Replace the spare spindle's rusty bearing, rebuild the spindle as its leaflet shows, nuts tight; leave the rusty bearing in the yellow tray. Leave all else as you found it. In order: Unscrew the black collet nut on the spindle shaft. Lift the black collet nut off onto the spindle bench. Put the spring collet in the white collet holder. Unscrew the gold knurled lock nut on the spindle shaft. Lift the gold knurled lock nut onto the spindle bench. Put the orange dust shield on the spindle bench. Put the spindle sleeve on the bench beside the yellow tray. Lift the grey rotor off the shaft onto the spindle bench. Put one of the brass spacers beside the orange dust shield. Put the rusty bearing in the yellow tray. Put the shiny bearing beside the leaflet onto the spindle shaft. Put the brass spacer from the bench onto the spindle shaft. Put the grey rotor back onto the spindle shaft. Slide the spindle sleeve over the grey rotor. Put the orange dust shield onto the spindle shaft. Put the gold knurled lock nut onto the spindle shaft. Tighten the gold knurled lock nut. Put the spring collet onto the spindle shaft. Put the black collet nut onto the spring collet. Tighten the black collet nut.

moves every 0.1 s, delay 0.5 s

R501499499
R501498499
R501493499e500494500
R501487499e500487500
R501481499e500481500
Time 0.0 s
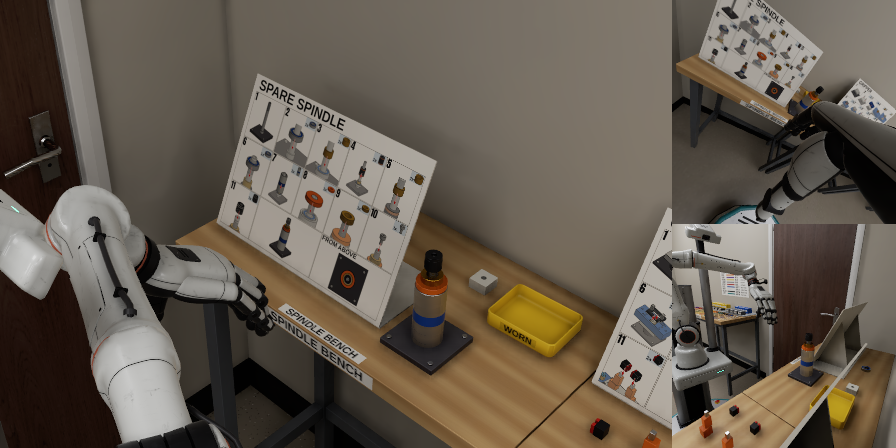C537 R452728488500600500580500560136t521485675i530648677m506649678r482650673l460647646e469660368

R501477499e500479500
R501473499e500479500
R501475499e500479500
R500477499e500479500
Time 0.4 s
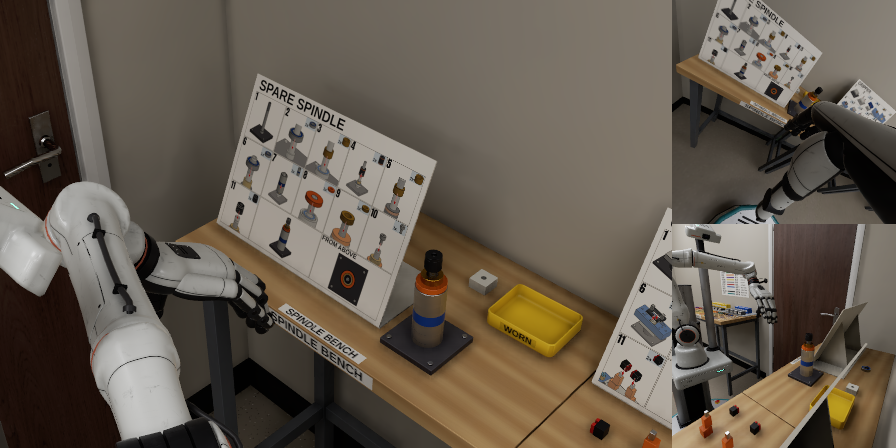C537 R452725488500600500580500560136t521485675i530648677m506649678r482650673l460647646e469658368

R500480499e500479500
R501480500e500479500
R501479500e500479500
R501479499e500479500
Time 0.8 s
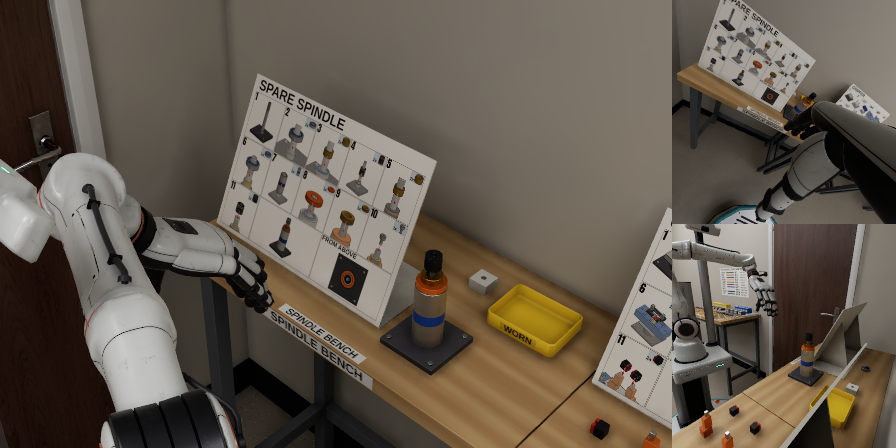C537 R452716487500600500580500560136t521485675i530648677m506649678r482650673l460647646e469651368

R501479499e500479500
R501478499e500479500
R501479499e500479500
R501479499e500479500
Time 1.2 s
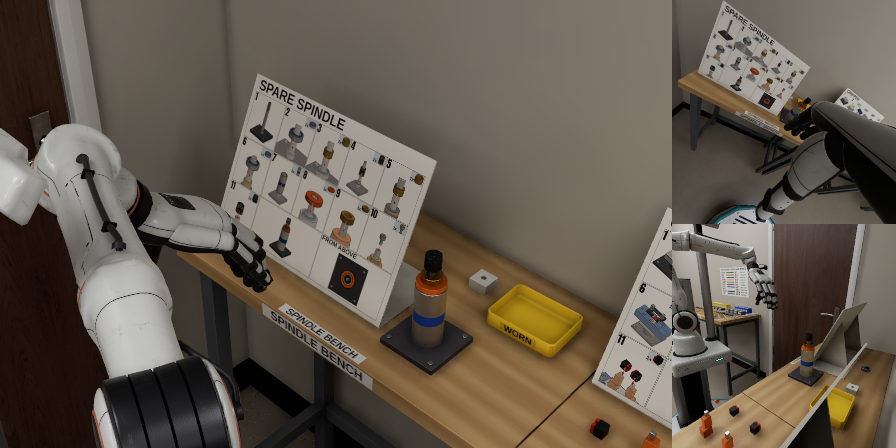C537 R452707488500600500580500560136t521485675i530648677m506649678r482650673l460647646e469641368

R501478499e500479500
R501478499e500479500
R501481499e500479500
R500485499e500479500
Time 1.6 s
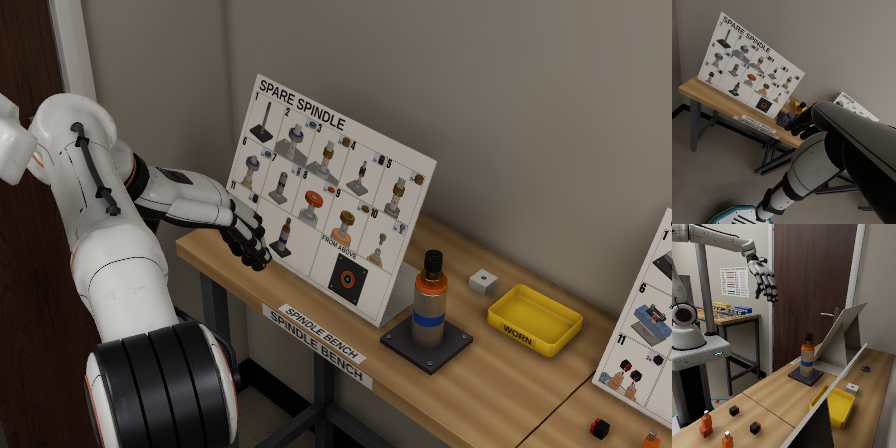C537 R452696488500600500580500560136t521485675i530648677m506649678r482650673l460647646e469630368

R500491499e500486500
R501497499
hold
hold
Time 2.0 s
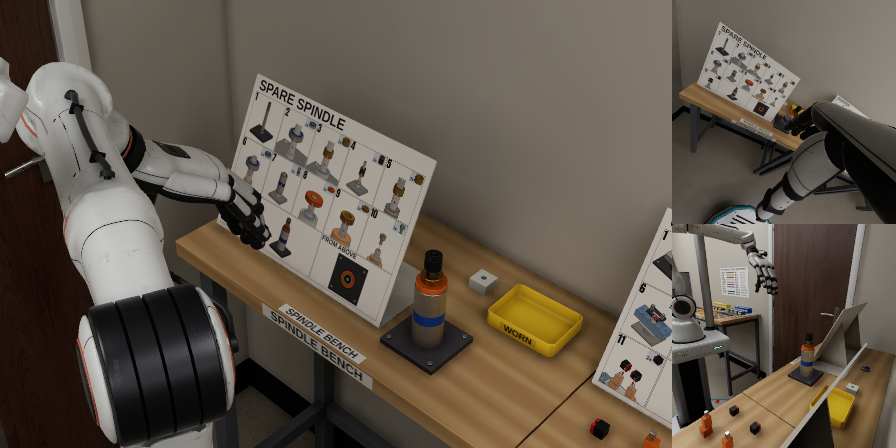C537 R452687488500600500580500560136t521485675i530648677m506649678r482650673l460647646e469621368

hold
hold
hold
Ri501500500r500493501l500499500
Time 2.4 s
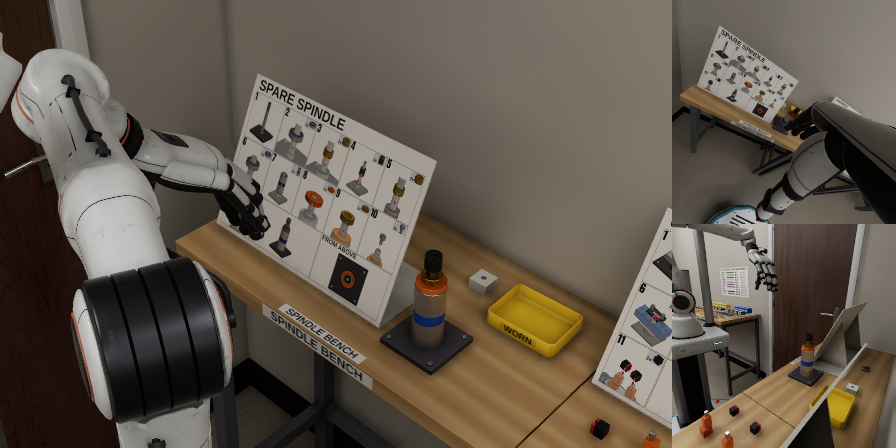C537 R452685488500600500580500560136t521485675i530648677m506649678r482650673l460647646e469617368

Ri502500500m501500500r500461498l502479508
Ri503500500m503500500r502417467l507436502
Rr503420431l510413467
Rm502500500r503457428l507437435
Rr501492459l502478442
Rr501500488l500501471
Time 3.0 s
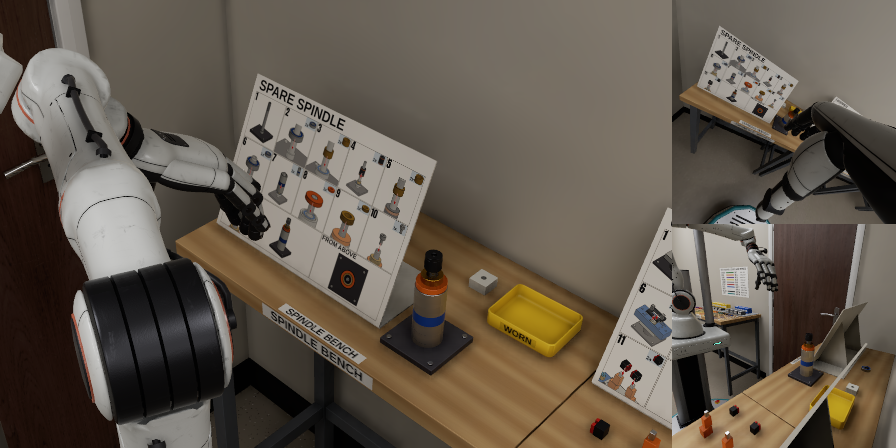C537 R452685488500600500580500560136t521485675i531648677m506649678r482635674l461641649e469617368

Rr500500497l501501493
Rl501500497 B500501500
B501506498
B503514494
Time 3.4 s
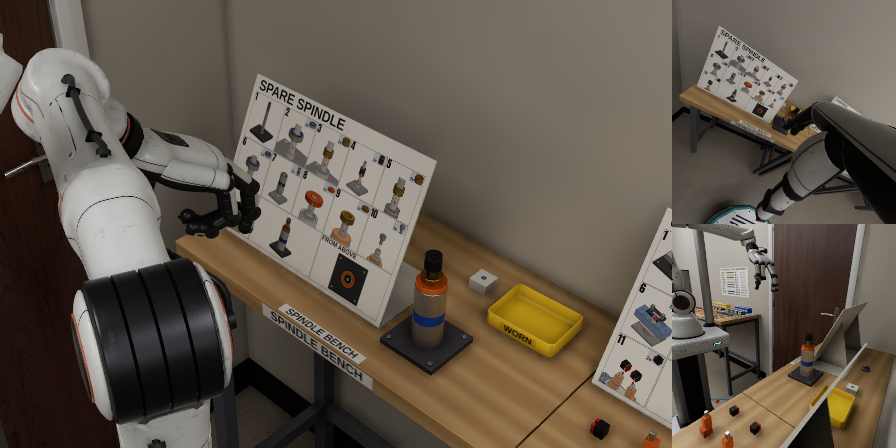C537 R452685488500600500580500560136t521484675i533648677m509649678r486557597l469554593e469617368

B505523491
B506531489
B507538486
B509544483
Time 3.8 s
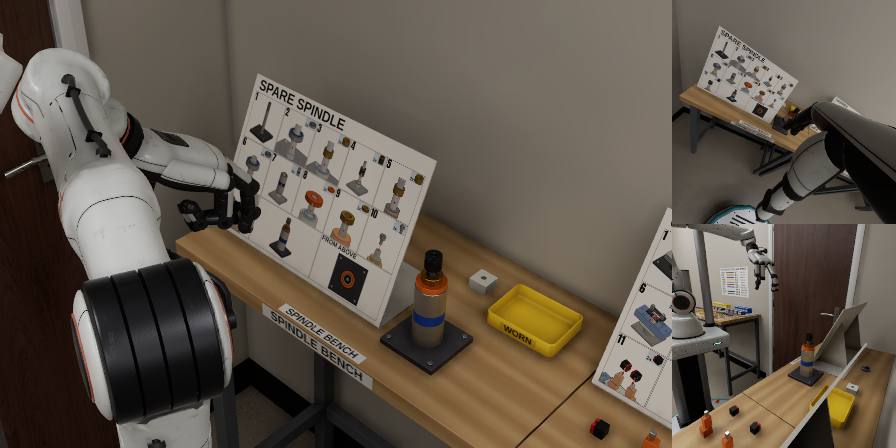C537 R452685488500600500580500560136t521484675i533648677m509649678r486557594l470555585e468617369

B510551480
B511556479
B513561477
B514564475
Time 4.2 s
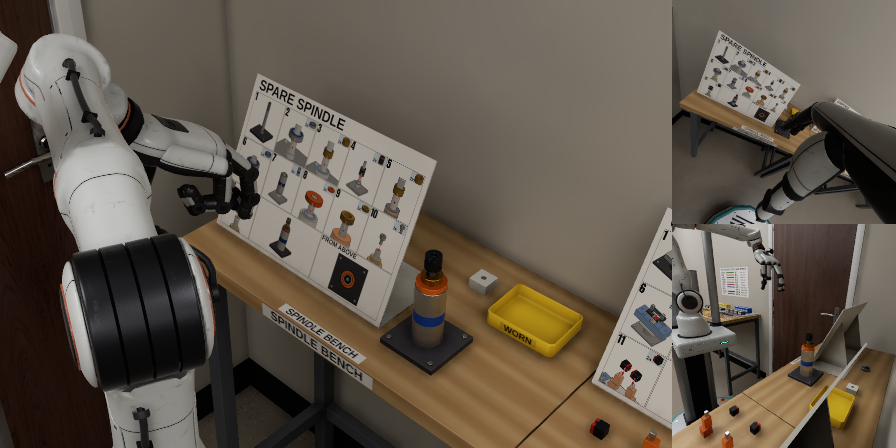C537 R450685500500600500582500557136t521484675i533648677m509649678r486557594l470555585e463617380

B514566474
B514568474
B514569474
B514568474
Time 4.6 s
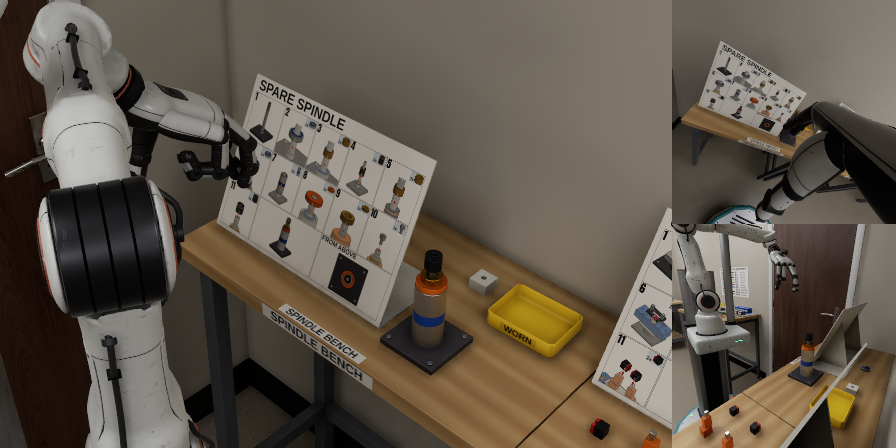C537 R448685522500600500586500552136t521484675i533648677m509649678r486557594l470555585e453617402

B514567475
B513564476
B512559477
B511555479
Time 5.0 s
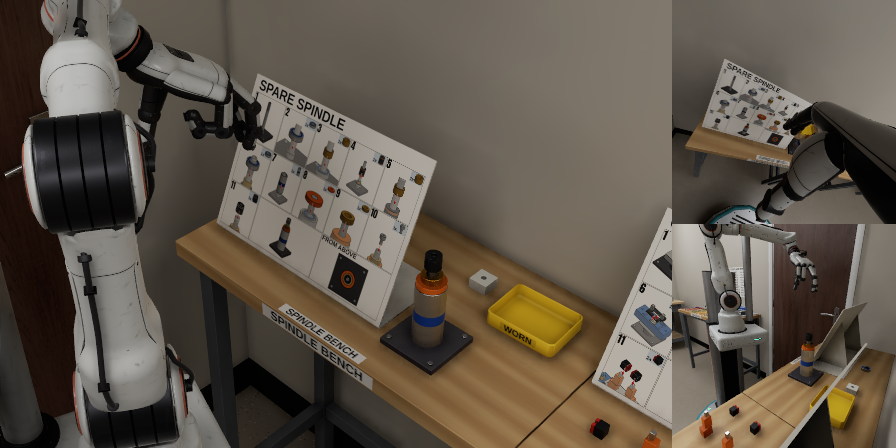C537 R447685550500600500589500545136t521484675i533648677m509649678r486557594l470555585e443617429

B510550481
B509544483
B508537486
B506530489
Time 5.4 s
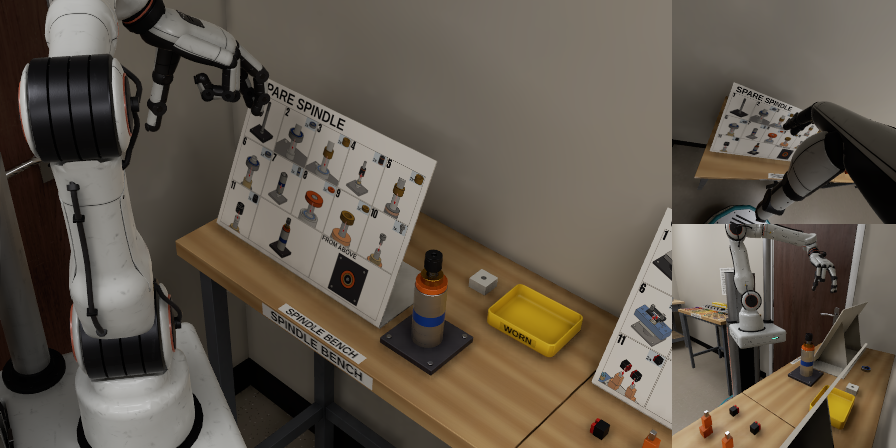C537 R449685576500600500592500538136t521484675i533648677m509649678r486557594l470555585e435617456

B504522492
Ri501500500 B502513495
hold
hold
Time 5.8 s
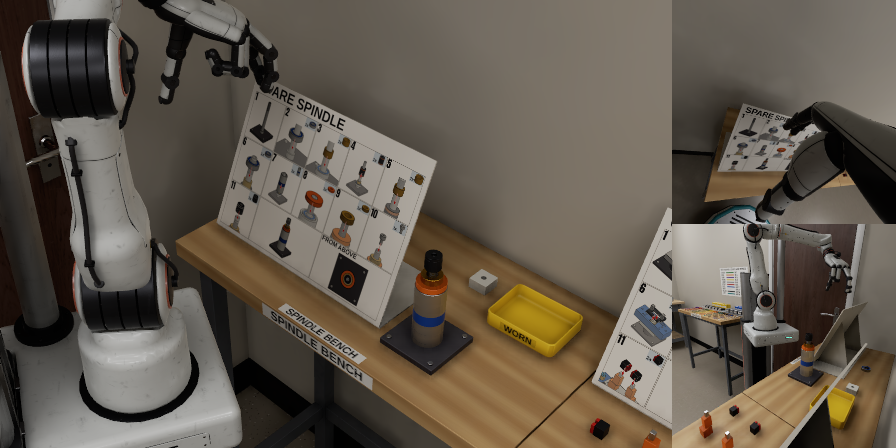C537 R451685592500600500594500534136t521484675i533648677m509649678r486557594l470555585e432617471

hold
R509500495t500505501i500492501m500494500
R519501489500501500500t500511501i500486501m500489500
R525502484t500511501i500487500m500488500
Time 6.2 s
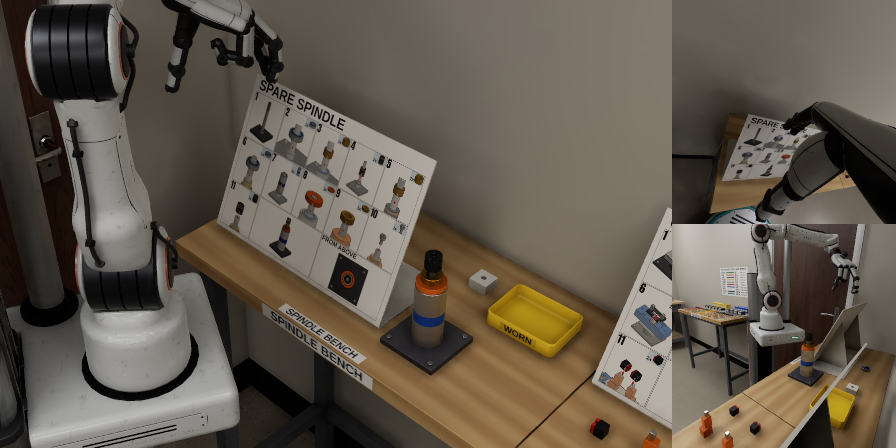C537 R452685600500600500595500532136t521484675i534648677m509649678r486557594l470555585e430617481

R528502482500502499500t500512500i500489500m500488500
R529502481t500512500i500488500m500488500
R528502480500502499500t500512500i500488500m500488500
R527502480t500513500i500488500m500488500
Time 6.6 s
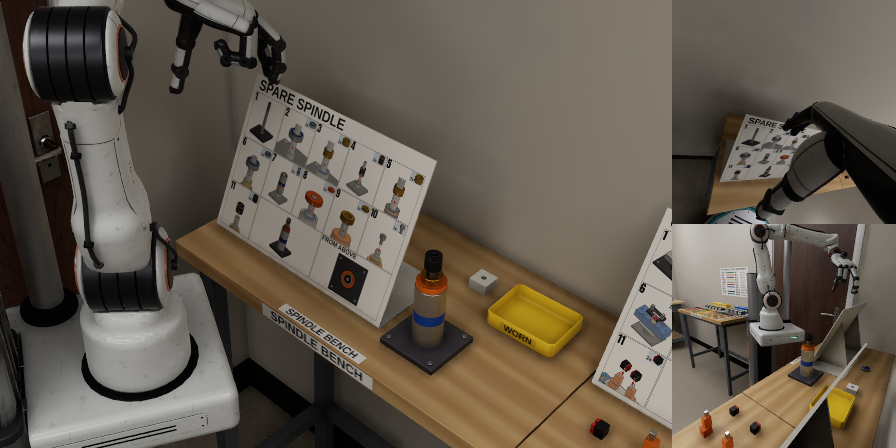C537 R456685597500600500595500531129t521490676i534639678m509643678r486557594l470555585e429618479

R527503480500502499500t500512500i500488500m500488500
R527503479t500511500i500488500m500488500
R527503479500501498500t500510500i500488500m500488500
R527503479500502498500t500510500i500488500m500488500
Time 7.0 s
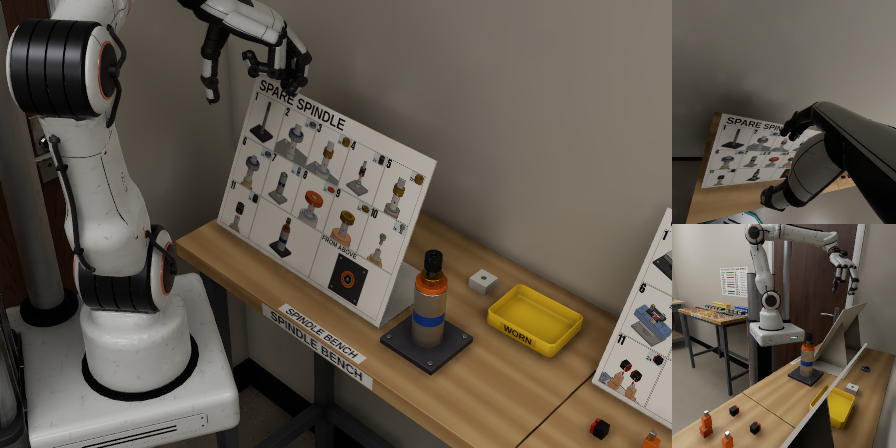C537 R468687590500600500596500529098t522506677i534623678m509627678r486557594l470555585e426619473

R527504479t500509500i500494500m500488500
R527504479500502499500t500509500i500495500m500495500
R526504478t500509500i500497500m500495500
R526504478500502498500t500503499i500496499m500497499r500500499
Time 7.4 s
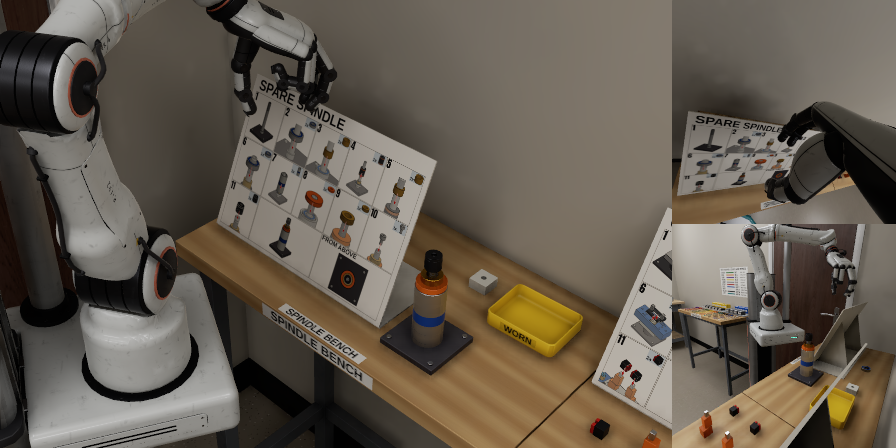C537 R480688582500600500596500528068t522520677i534608678m509611678r486557594l470555585e420621469

R526504478500502498500t501515497i499490498m500489497r500501496l500501497
R526505478t500502500i500499500m500499500r500501500l501500500
R525505478500502499500t501511498i499496499m500496499r500500499l501500499
R525505477t499495502i500505501m500504502r500500502l500500502
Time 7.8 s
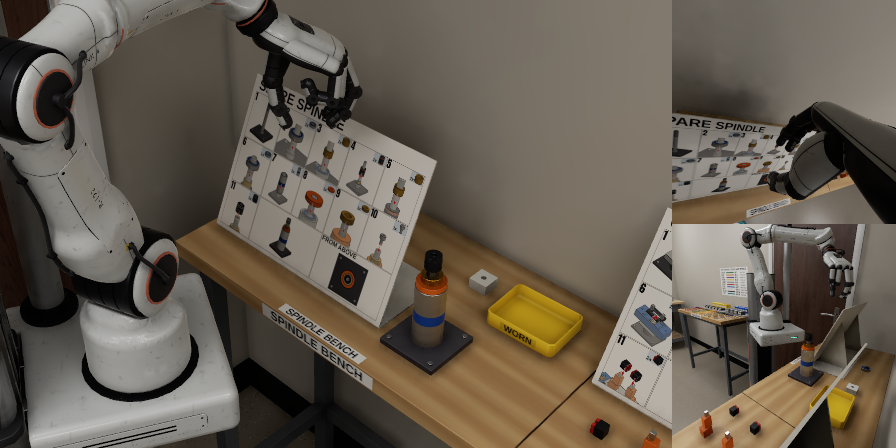C537 R492690573500600501597500525047t522532677i534599678m509601678r486557594l470555585e414622468

R524505477500502498500t499495501l500500501
R525506477499502498500
R524506477499502499500
R524506477500502499500
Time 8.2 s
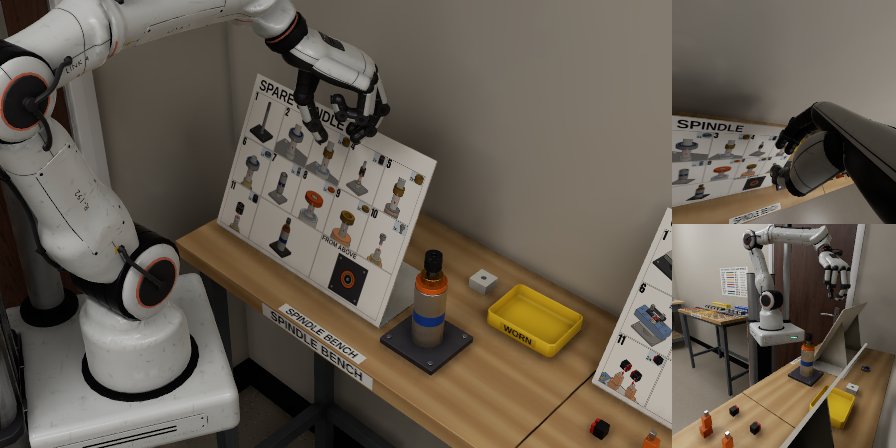C537 R504692565501600501597499523033t522540675i533594677m509595677r486557593l470556584e408622471

R524506476500502498500
R523507476
R522508477500502499500
R522509476
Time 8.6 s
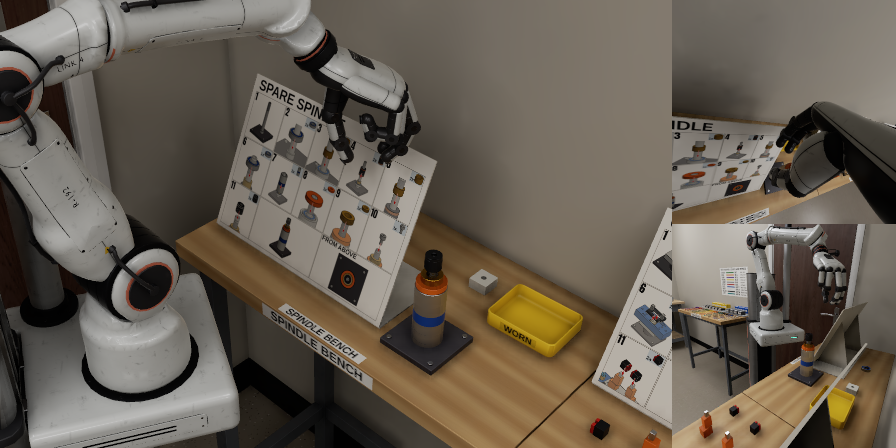C537 R515695555501600501598498521041t521535676i533597678m509597678r486557594l470556585e405622476

R521509475499502499500
R520510475499502498500
R518511475500502498500
R512512478
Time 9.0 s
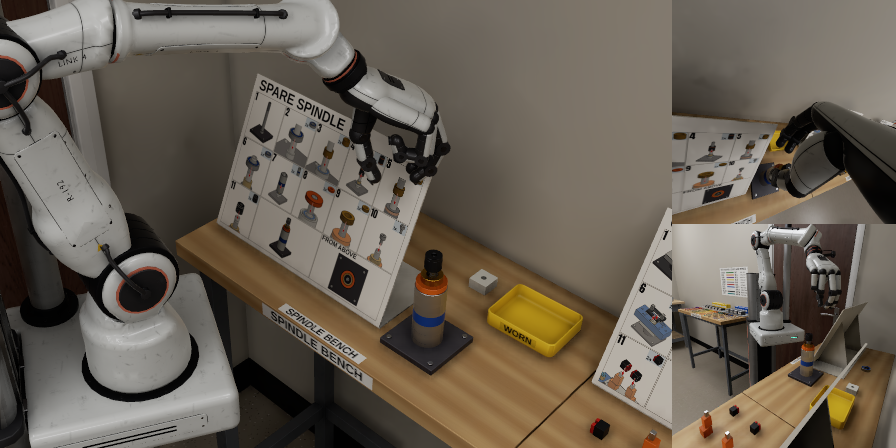C537 R524698547502600501598498519041t521535676i533597678m509597678r486557594l470556585e404621481

R507511482
R503506490499501499500
R501502496
hold
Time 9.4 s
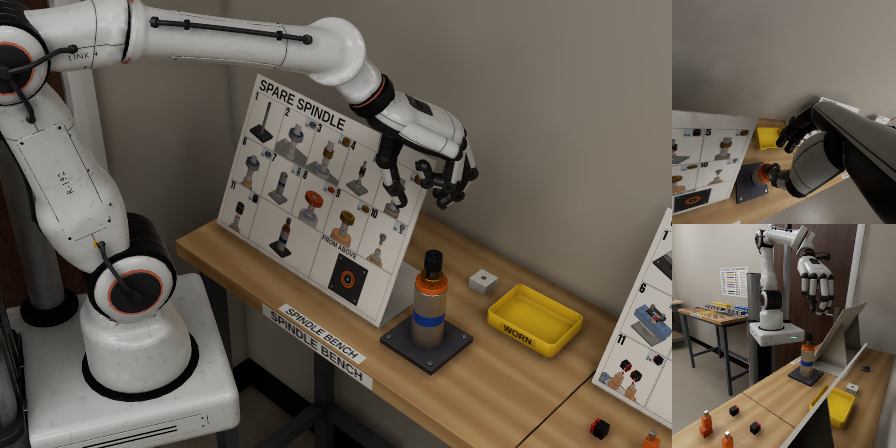C537 R534703535503600501599497516041t521535676i533597678m509598678r486557594l470556585e406619488

hold
R500502500500496500500
R500505500500490500500
R501507499500486500500
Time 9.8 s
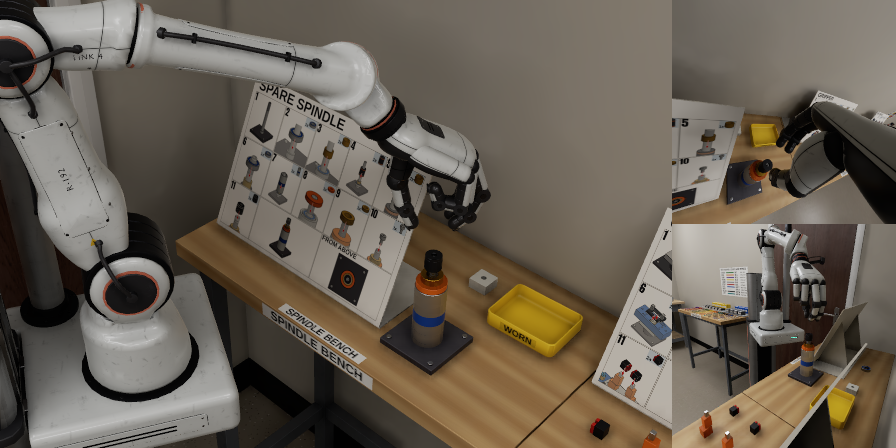C537 R537706530504600501599496515041t521535676i533598678m509598678r486557594l470556585e407619490

R502508499501484500500
R502509499501483500500
R501509499501482500500
R501509499501482500500
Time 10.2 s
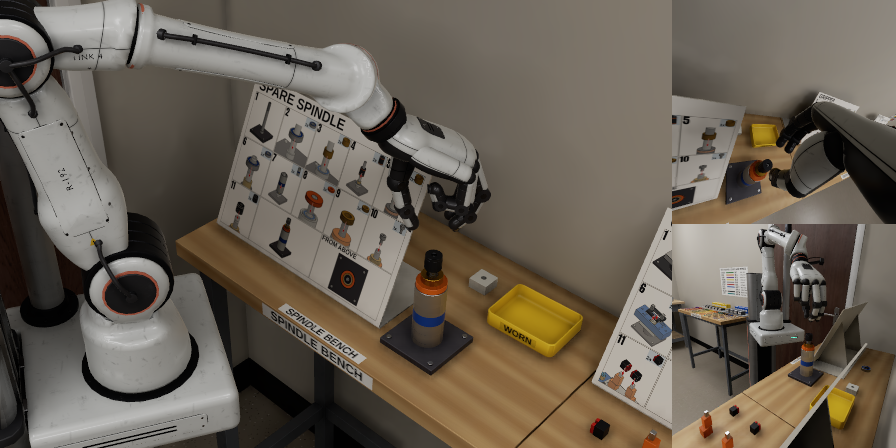C537 R537707530504600500597496522041t521535676i533598678m509598678r486557594l470556585e407619490

R502509499501482500500
R501508500501483500500
R500508500501485500500
R500506499501489500500
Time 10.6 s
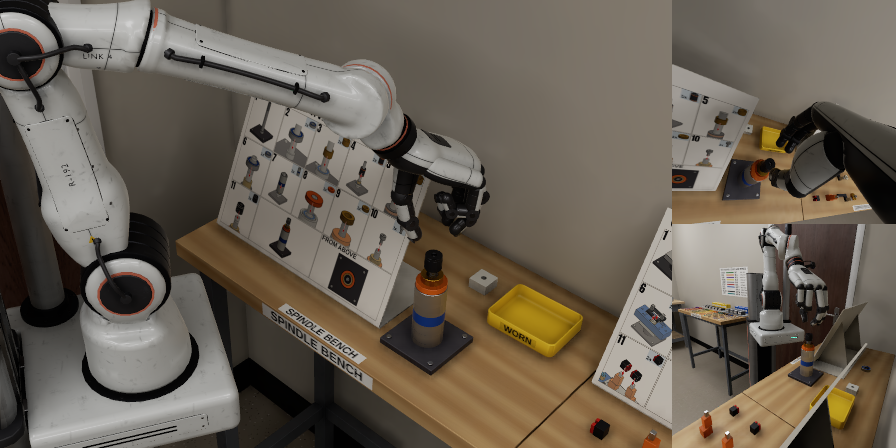C537 R537711530503600501588497547041t521535676i533598678m509598678r486557594l470556585e411618494

R500504499501492500500
hold
hold
hold
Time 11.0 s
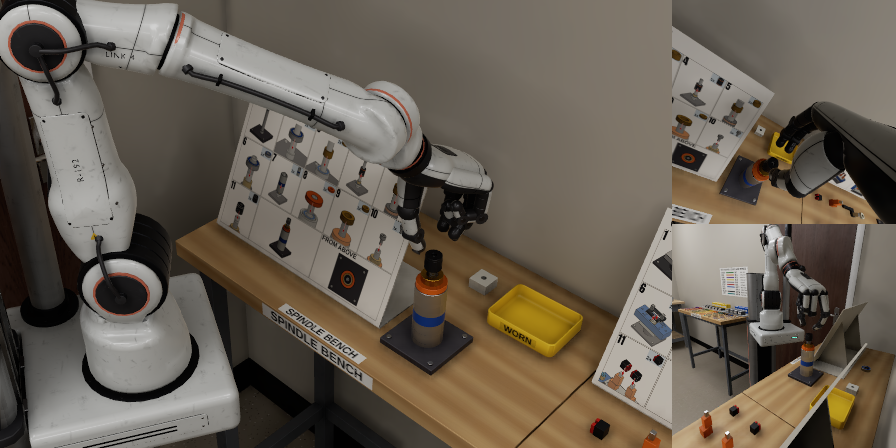C537 R538715530503600502573496568041t521535676i533598678m509598678r486557594l470556585e419616496

hold
hold
hold
R499499499
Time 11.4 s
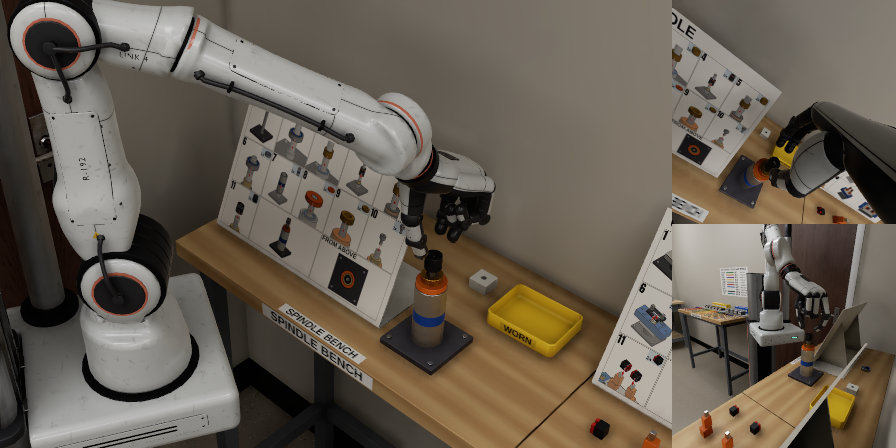C537 R538716530503600503569496573041t521535676i533598678m509598678r486557594l470556585e421616496

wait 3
R500509500500500501500
R501517499
R502520499
R501517499
R500510500
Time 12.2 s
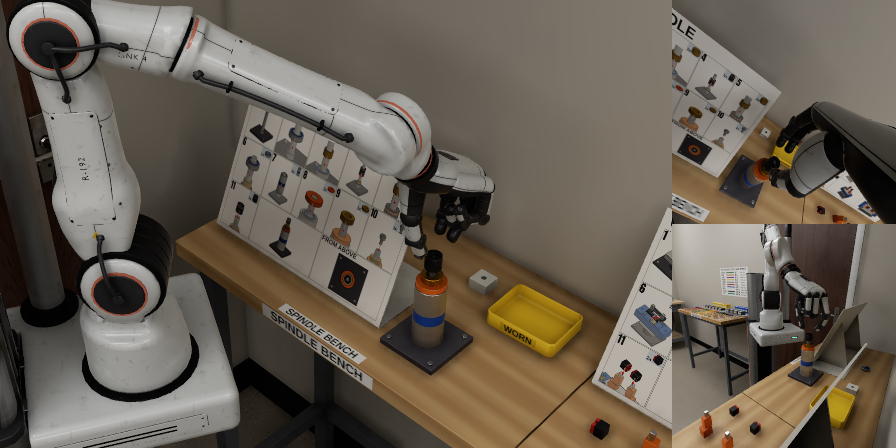C537 R538716530503600503569495573041t521535676i533598678m509598678r486557594l470556585e421616496

hold
hold
R499499499t500503500i500498500m500497500
Rt500505500i500496500m500494500
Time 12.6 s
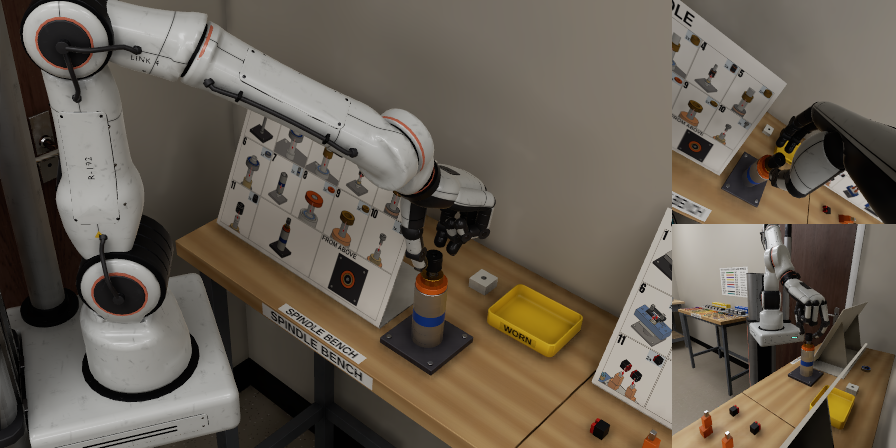C537 R539724530502600503569496573041t521535676i533598678m509598678r486557594l470556585e426616496

Rt500505500i500496500
Rt500504500i500496500m500494500
Rt500504500i500496500m500494500
Ri500496500m500494500
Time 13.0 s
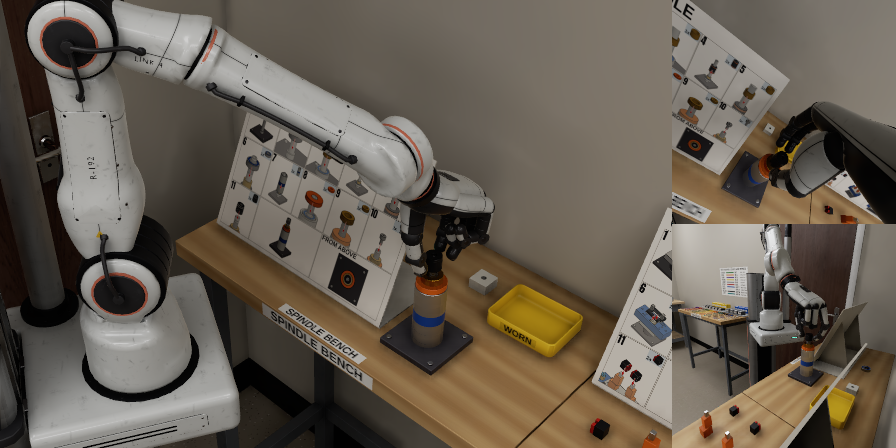C537 R539724530502600503569496573040t521536676i533597678m509597678r486557594l470556585e426616496

Rt500504500i500496500m500494500
Rt500499500i500496500m500494500
Ri500495500m500499499
Ri500495500
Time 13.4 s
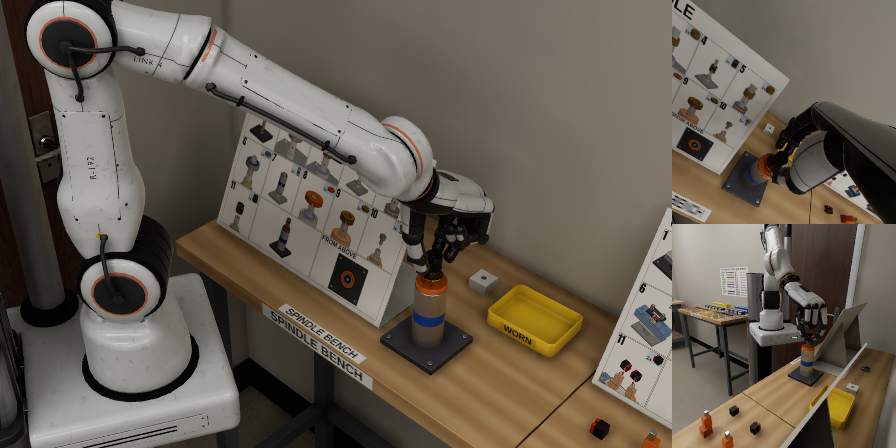C537 R538724530502600503569496573027t521542676i533592678m509589678r486557594l470556585e426616496

Ri500495500
Rt500507499i500497499m500496499
Rt502522494i498491496m500489496r500500497l501500497
Rt504535487i497484493m499483492r500500496
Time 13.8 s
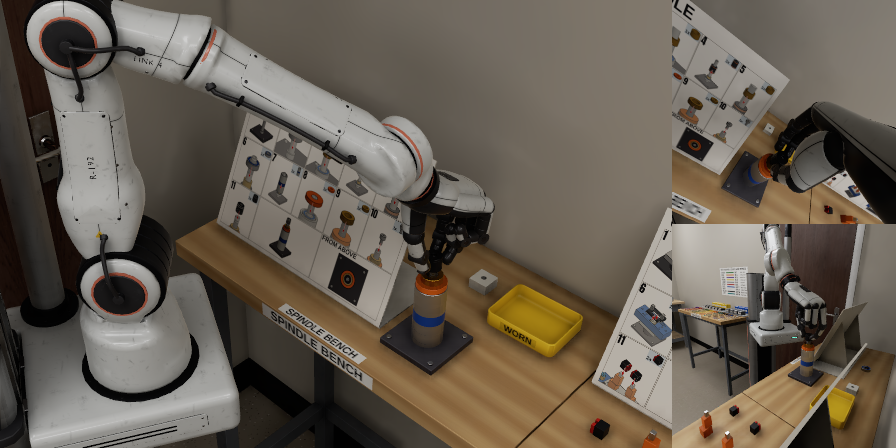C537 R539724530502600503569496573022t521542677i533587678m509585679r486557594l470556585e426616496

Rt504539485i497481493m499481491r500500496l501501496
Ri497481493m499480491r500500496l501501496
Rr500500496
Rr500501496l500501497
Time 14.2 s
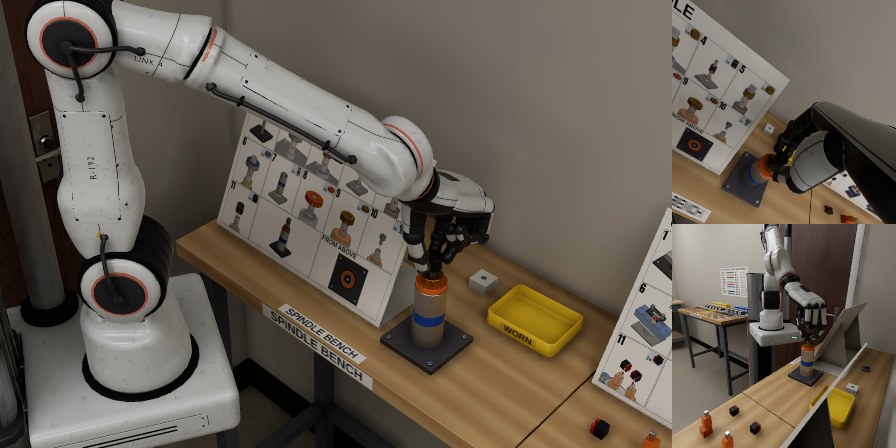C537 R539724530502600503569496573019t521544676i533584678m509584678r486557593l470556584e426616496

Rt504538485r500501496l500501497
R499499500500499500500
R499499500500497500500m497480490r500501496l500501497
R499499500500493500500
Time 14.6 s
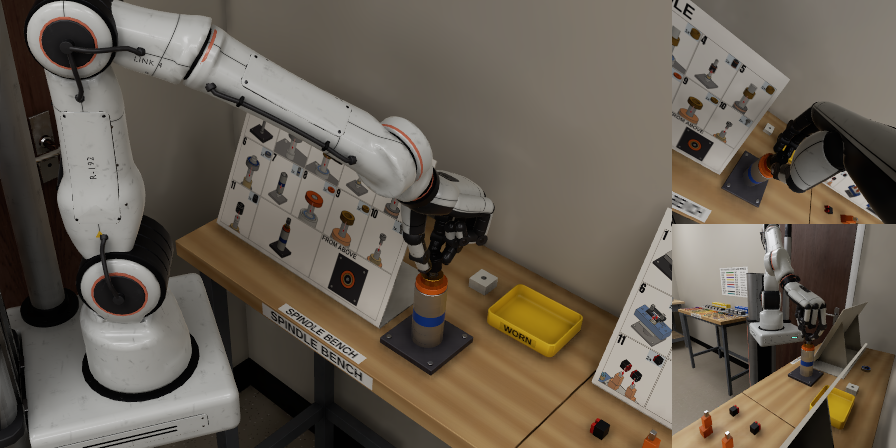C537 R539724530502600503569496573017t522545676i534583678m510584678r486557588l470557579e426616496

R500499499500489500500r499501497l500501497
R500499499500485500500
R500499499500483500500r499502498
R501499499501482501500
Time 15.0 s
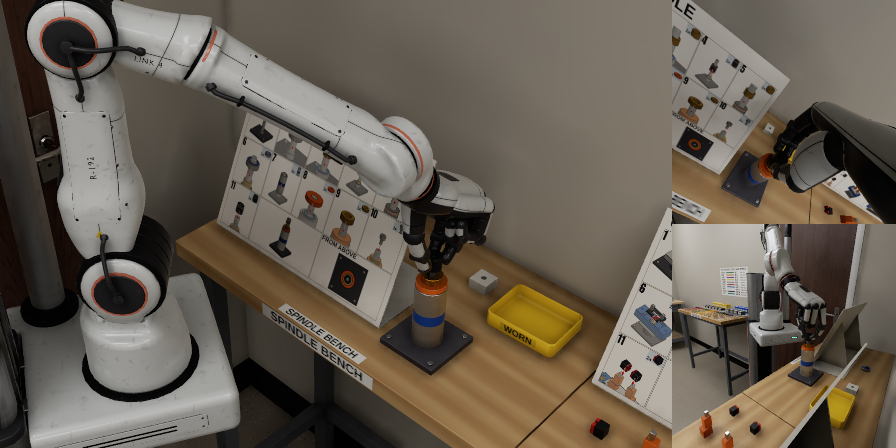C537 R539724530503600503567496574017t522545676i534583678m509584678r486558583l470558575e426616496

R501499499501481501500
R500499500500481501500t500536485r500501499
R500499500500481501500
R500499500501481501500t497536485m501483491
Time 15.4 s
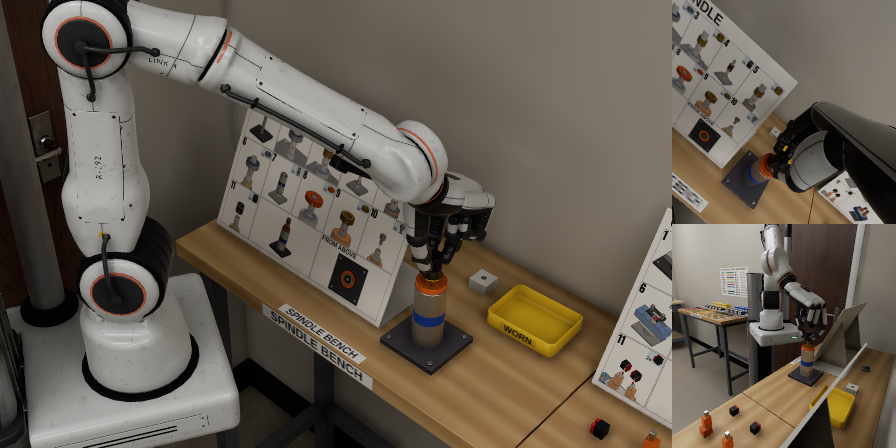C537 R538724530503600503550496586015t524546676i534583677m507582678r486559580l469559573e432616497

R500499500501481501500
R500499500500481500500
R500499500500481500500
R500499500500481501500t496536485
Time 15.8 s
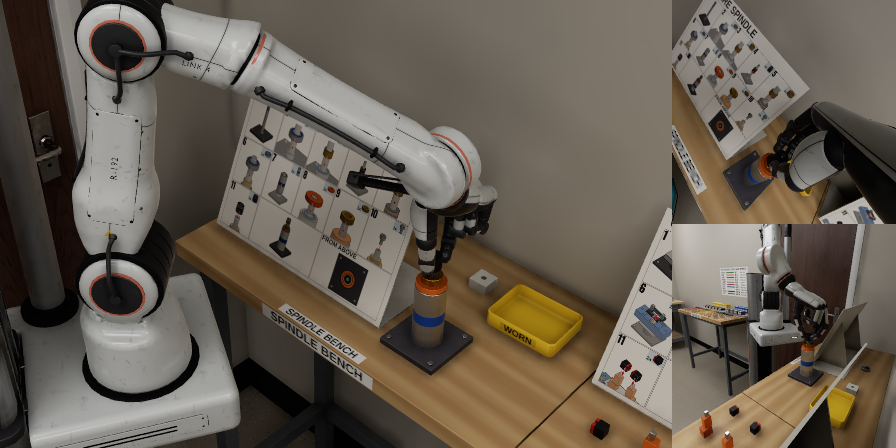C537 R539724530501600503523497597014t526547676i534583678m507581677r486560579l469559572e443617496

R500499500500481501500
R500499500500483501500
R500499500500486501500t495536485
R499498500500489501500
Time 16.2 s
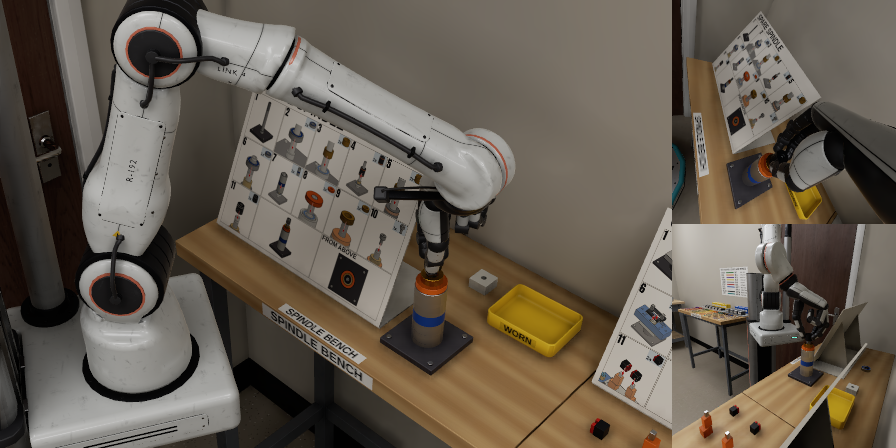C537 R539724530501600504498496600014t526547676i534583678m508581677r486561579l469559572e450618496

R499498500500492500500
R500499500500495500500
Rt495535486
hold
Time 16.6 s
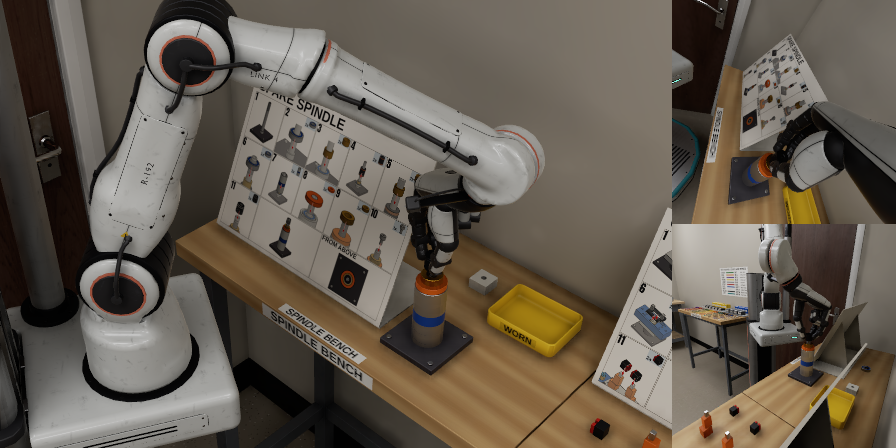C537 R539724530499600504469496595014t525547676i534583678m508581677r486561579l469559572e460622497

hold
Rt497518494i498491497m500491496
Rt501500500i500500501m500499500
Rt500499500i500501500m500501500
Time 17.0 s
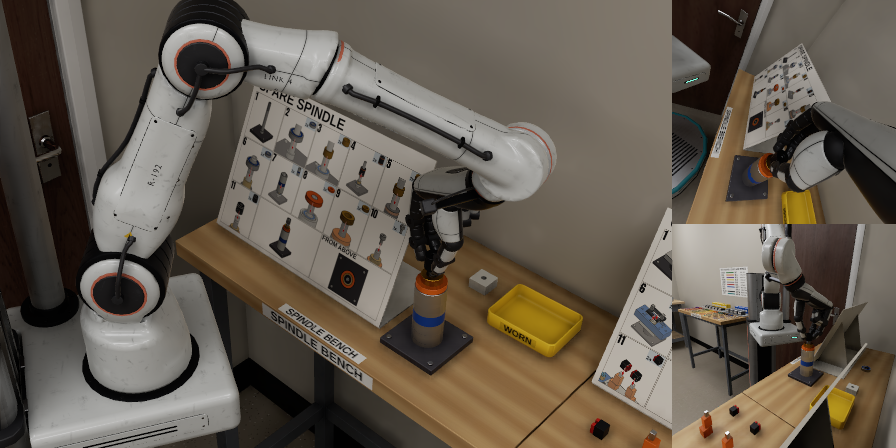C537 R539724530498600504461496592014t525547676i534583678m508582677r486561579l469559572e463623497

Rt500499500i500501500m500502500
Rt500499499i499502499m500502499
Rt500498499i499502499m500502499
Rt498492500i499509499m500511500r500500504l501498504
Rt498490501i499513500m501513501r500498505l500498505
Rt498494501i500510501m501510501r500497510l501497505
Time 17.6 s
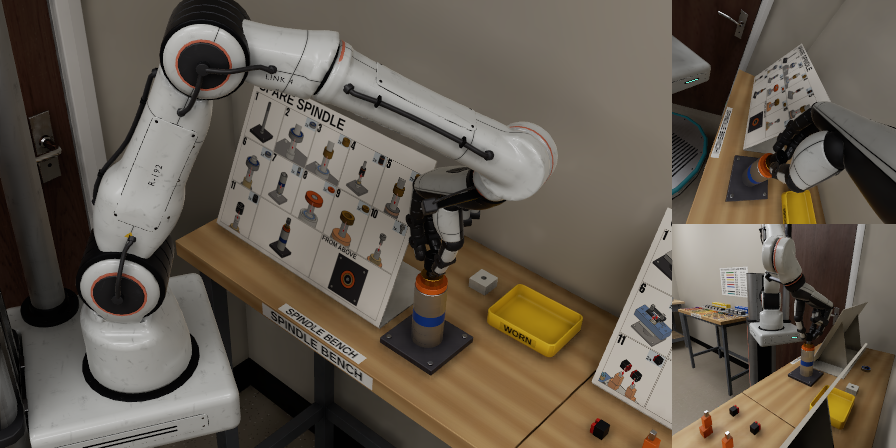C537 R539724530498600504461496592018t525544676i535585679m508583678r486561579l469559572e463623497

Rt498499500i500503500l501499506
Ri500499500r500500505
Rt499501500r500500503l500500504
Rr500500503
